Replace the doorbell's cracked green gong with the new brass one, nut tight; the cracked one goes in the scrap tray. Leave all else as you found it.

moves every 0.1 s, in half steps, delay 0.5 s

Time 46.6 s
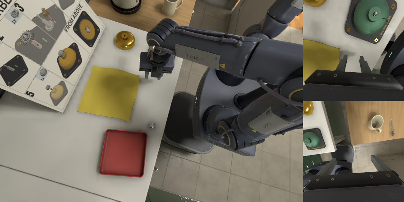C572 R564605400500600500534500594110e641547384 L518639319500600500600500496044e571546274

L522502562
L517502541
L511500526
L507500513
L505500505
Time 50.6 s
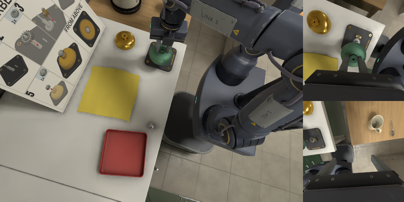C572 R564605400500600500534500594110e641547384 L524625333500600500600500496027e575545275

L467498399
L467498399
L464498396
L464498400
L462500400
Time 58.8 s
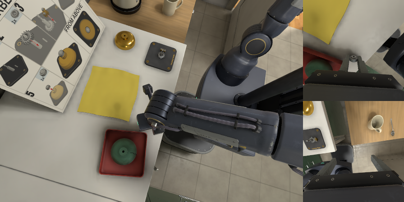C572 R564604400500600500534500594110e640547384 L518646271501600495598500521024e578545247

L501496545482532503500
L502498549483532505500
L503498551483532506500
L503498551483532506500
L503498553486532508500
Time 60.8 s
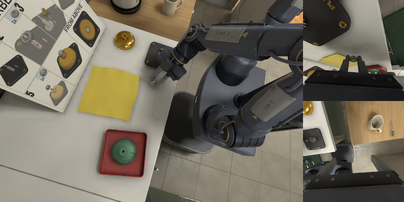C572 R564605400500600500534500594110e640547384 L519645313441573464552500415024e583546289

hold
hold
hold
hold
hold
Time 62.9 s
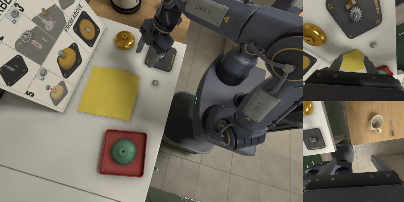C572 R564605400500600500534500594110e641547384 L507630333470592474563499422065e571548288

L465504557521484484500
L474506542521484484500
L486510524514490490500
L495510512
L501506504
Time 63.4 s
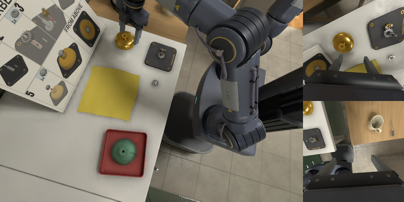C572 R564605400500600500534500594110e641547384 L493630356490599488573499432065e553564305

L502502499
L501500498
hold
hold
L504516499500500500477
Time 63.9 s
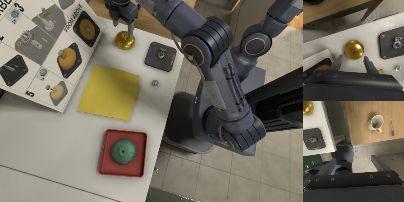C572 R564605400500600500534500594110e641547384 L488633365500600499579499439065e543576310

L506532498
L508542498
L505538497502500501500
L503530497
L501516496
L501508498
hold
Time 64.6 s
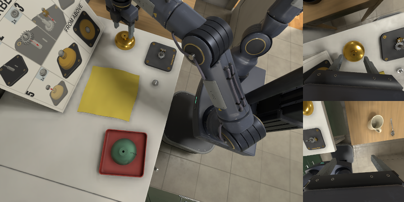C572 R564605400500600500534500594110e641547384 L488637365500600499579499439065e543576310

hold
L501498498500500500460
L501498498500500500460
L501498498500500500460
hold
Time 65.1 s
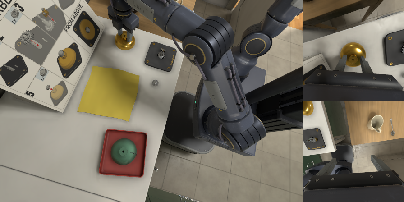C572 R564605400500600500534500594110e641547384 L489644365499600500579500439042e543575309

hold
L501498496500500500469
hold
hold
L501500498
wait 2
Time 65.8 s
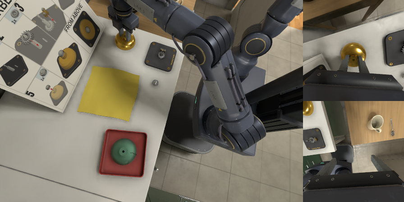C572 R564605400500600500534500594110e641547384 L489644365499600500579500439028e543575309

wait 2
L501482498500496500500
L503460495500490500500
L514432492502480499500
L530416488502472499500
L550422477500468500500
L568444466500466500500
L583470462500466500500
L592486464500466500500
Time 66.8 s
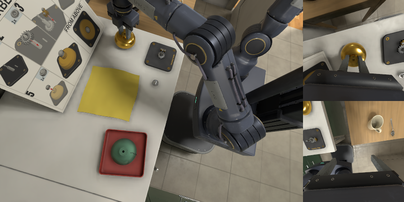C572 R564605400500600500534500594110e641547384 L490637364500600500584500445028e545573308

L594496463500466500500
L584500459500468500500
L576502459499472498500
L564504467499478498500
L544506478
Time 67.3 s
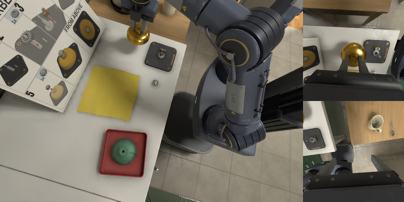C572 R564605400500600500534500594110e641547384 L506625358500600500596501471028e556560300

L528508487
L515506494
L506504498500500500500
hold
L501498498
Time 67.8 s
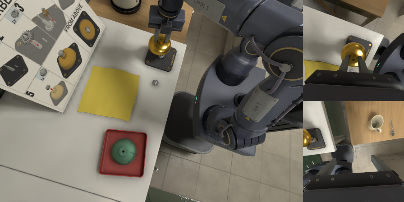C572 R564605400500600500534500594110e641547384 L526626349500600500600500495028e571549288

L503498497
hold
L501498498
hold
hold
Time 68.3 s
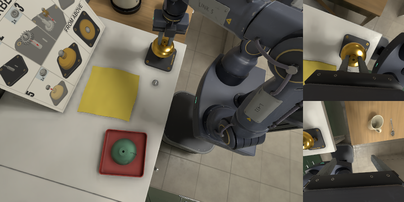C572 R564605400500600500534500594110e641547384 L528627348500600500600500495028e572548286

hold
L503510495
L505524495
L505526495
L503518495
L501510498
L502504499
hold
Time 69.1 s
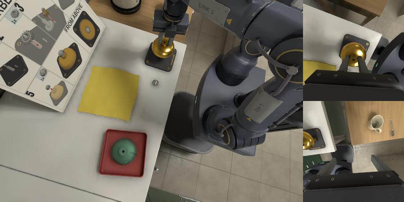C572 R564605400500600500534500594110e641547384 L528628348500600500600500495028e572548286

L501500498
hold
hold
hold
L501498498
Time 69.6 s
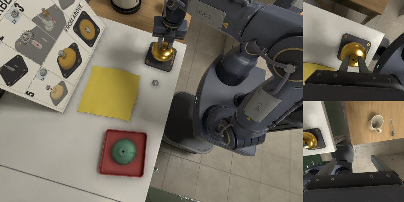C572 R564605400500600500534500594110e641547384 L529633347500600500600500495028e572548287

L499502498
L499506498
L499506498
L502506499
L502506499
L501506498
L501506498
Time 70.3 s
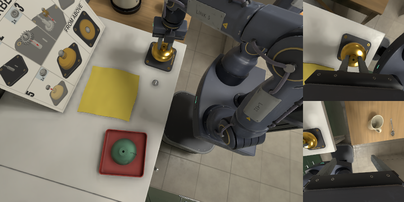C572 R564605400500600500534500594110e641547384 L528634347500600500600500495028e572548288

L501506498
L501506498
L501506498
L501506498
L501506498
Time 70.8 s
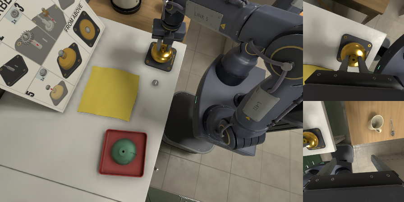C572 R564605400500600500534500594110e641547384 L528636347500600500600500495028e571549289

L501506498
L501506498
L501506498
L501506498
L501508498
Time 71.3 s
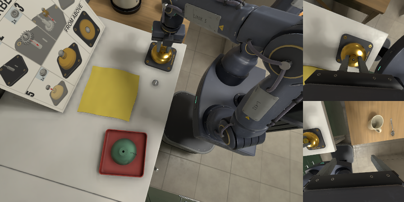C572 R564605400500600500534500594110e641547384 L528639347500600500600500495028e571549289

hold
hold
L501498498
hold
hold
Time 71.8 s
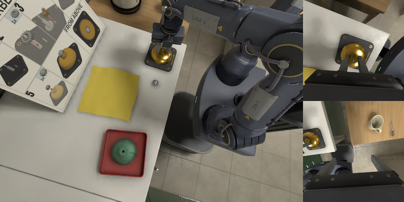C572 R564604400500600500534500594110e641547384 L528640347500600500600500495028e571549290

hold
L501500498500500500515
L501500498500500500510
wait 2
L501496498500500500518
L501484498
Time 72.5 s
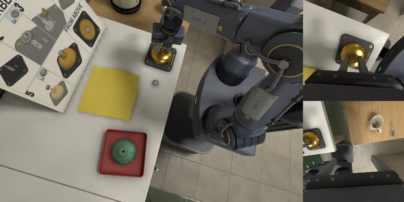C572 R564605400500600500534500594110e641547384 L528640347500600500600500495028e571549290

L498468494
L492462463
L485462425
L480478398
L478496392
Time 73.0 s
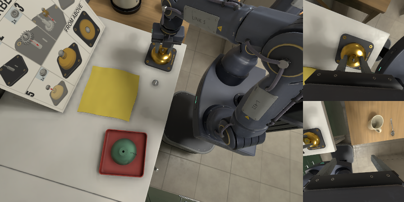C572 R564605400500600500534500594110e641547384 L529640347500600500600500495038e571549290

L481510397
L485518411
L491522442
L496524468
L499518488
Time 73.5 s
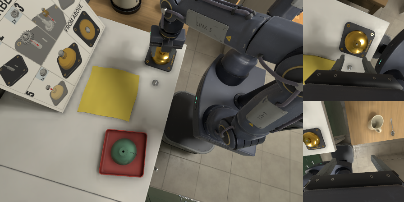C572 R564605400500600500534500594110e641547384 L525632334500600500600500495056e572546278

L501512496
hold
hold
hold
L502516501500500500485
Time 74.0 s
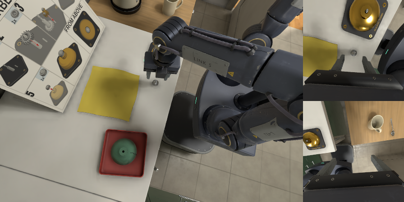C572 R564605400500600500534500594110e640547384 L522637315500600500600500495056e573545266

L504536501
L504542501
L506538500
L504530501
L502524499
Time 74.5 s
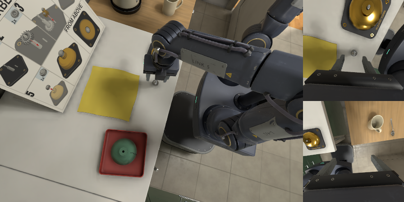C572 R564605400500600500534500594110e641547384 L522639315500600500600500495056e572545266

L499512498
hold
hold
L502498499500500500460
hold
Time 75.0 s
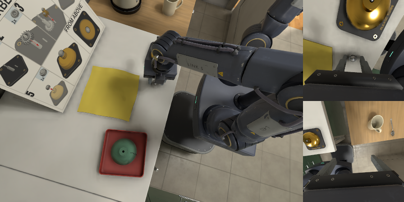C572 R564605400500600500534500594110e641547384 L522649315500600500600500495041e569546272

hold
L501500498
hold
hold
hold
hold
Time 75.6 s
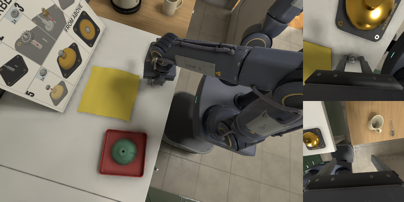C572 R564605400500600500534500594110e641547384 L522650315500600500600500495037e569546272

L501476498
L502450501
L504428514
L507420527
L511434551
L517458572
L520480586
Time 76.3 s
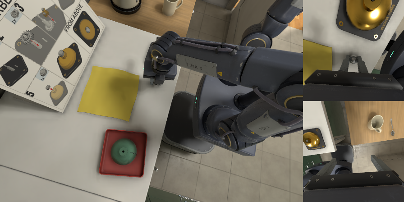C572 R564605400500600500534500594110e641547384 L522647315500600500600500495024e570546271

L523492587
L521500579
L516506570
L509512551
L505516528
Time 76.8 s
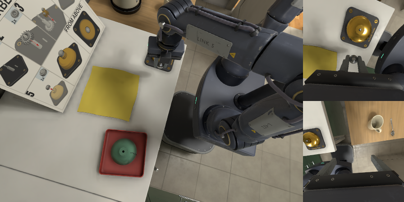C572 R564605400500600500534500594110e640547384 L525631331500600500600500495024e573545275

L503512510
L501506502
L499502498
L501502498
L501500498
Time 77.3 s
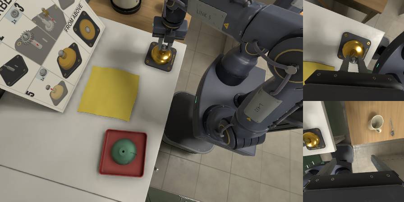C572 R564605400500600500534500594110e641547384 L529633347500600499600500495024e572548287

hold
hold
hold
hold
hold
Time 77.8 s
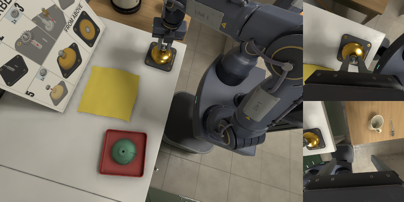C572 R564605400500600500534500594110e641547384 L529635348500600500600500495024e572548288

hold
L501498496
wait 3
L501500498
L501502498
L501504498
L502504499
L502504499
L501504498
L501504498
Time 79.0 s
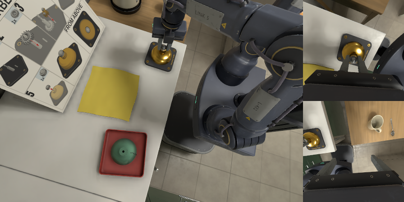C572 R564605400500600500534500594110e641547384 L528635347500600500600500495024e572548288

L501504498
L501502498
L501504498
hold
hold
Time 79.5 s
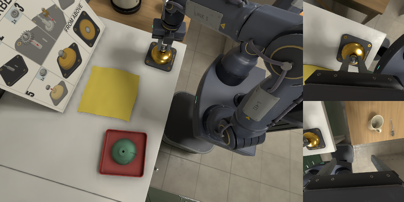C572 R564605400500600500534500594110e641547384 L529636348500600500600500495024e571549289

L501504498500536500500
L503504495500574500500
L503504495500598500500
L503504495500610500500
L503504495500614500500
L503504495500612500500
L503502495500614500500
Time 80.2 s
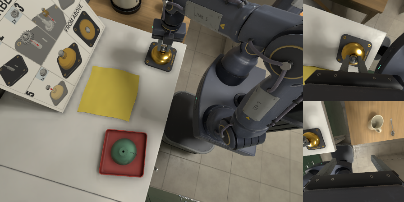C572 R564605400500600500534500594110e640547384 L529636348500600500599500485024e571549288

L503502495500614500500
L503502495500614500500
L503502495500616500500
L503502495500616500500
L501502496500614500500
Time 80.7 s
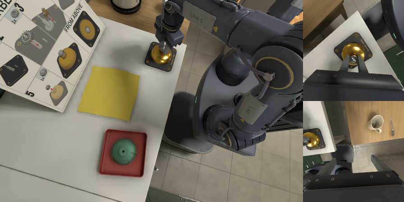C572 R564605400500600500534500594110e641547384 L529637347500600500534500406024e563550283

L501502496500614500500
L501502496500614500500
L501502496500616500500
L501502496500616500500
L501502496500614500500
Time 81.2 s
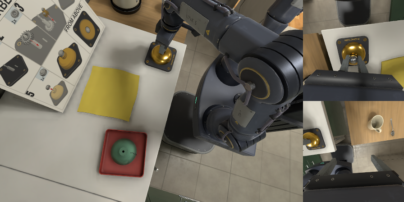C572 R564605400500600500534500594110e641547384 L529637347500600500435500424024e557552279

L501500496500616500500
L501500496500614500500
L501500496500612500500
L501500496500614500500
L501500496500614500500
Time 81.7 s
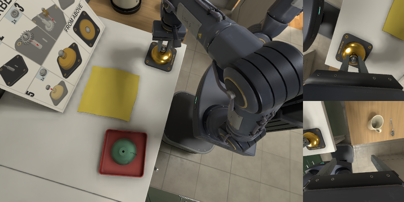C572 R564605400500600500534500594110e641547384 L528637347500600500400500507024e552554276

L501500498500614500500
L501500498500614500500
L501500498500604500500
L501500496501590502514
L501500496500556500510
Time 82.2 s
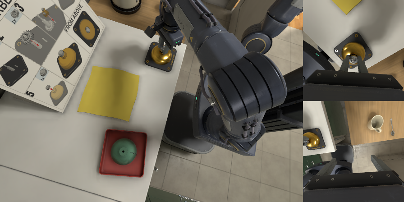C572 R564605400500600500534500594110e641547384 L528637347500600500457500590024e546557273

L501500496500518500500
hold
L501498498500492500500
L501498498500454500500
L501498498500412500500
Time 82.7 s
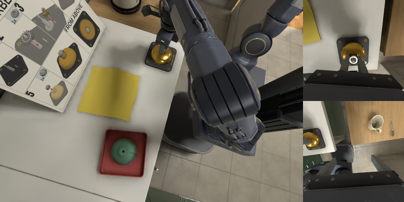C572 R564605400500600500534500594110e641547384 L528637348500600500550500587024e540561271

L502498499500392500500
L502498499500388500500
L502498499500386500500
L503498497500386500500
L501498498500388500500
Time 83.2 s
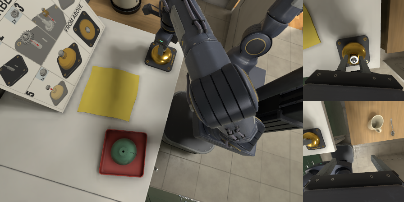C572 R564605400500600500534500594110e641547384 L528637347500600500545500590034e540561271

L501498498500388500500
L502500499500388500500
L502500499500386500500
L501500498500390500500
L501498498500386500500
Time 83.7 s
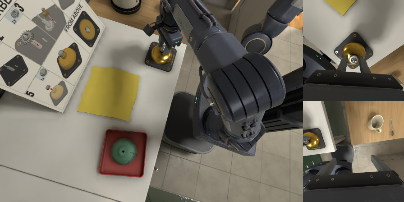C572 R564605400500600500534500594110e641547384 L528637347500600500446500584034e547557274

L501498498500388500500
L501498498500388500500
L501500498500388500500
L501500498500388500500
L501498498500390500500
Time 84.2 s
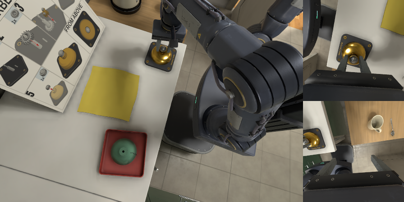C572 R564605400500600500534500594110e641547384 L528637347500600500400500496034e553553277

L501498498500388500500
L501498498501386502500
L501500498500386500500
L502498499502386499500
L502498499500388500500
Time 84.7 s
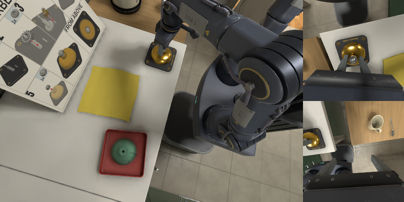C572 R564605400500600500534500594110e641547384 L528637347500600500454500411034e559551280

L503498497500388500500
L501498498500386500500
L499498498500388500500
L499498498500394500500
L501498498500432500500
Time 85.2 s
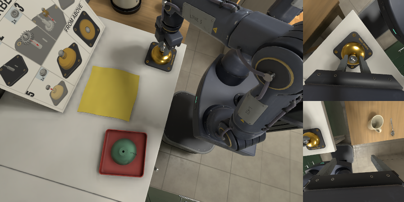C572 R564605400500600500534500594110e641547384 L529637347500600500554500416034e566549284

hold
hold
L499500498501500502466
hold
hold
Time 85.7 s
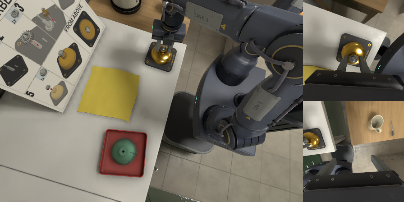C572 R564605400500600500534500594110e641547384 L529636347500600500600500509034e573549290

hold
hold
hold
hold
hold
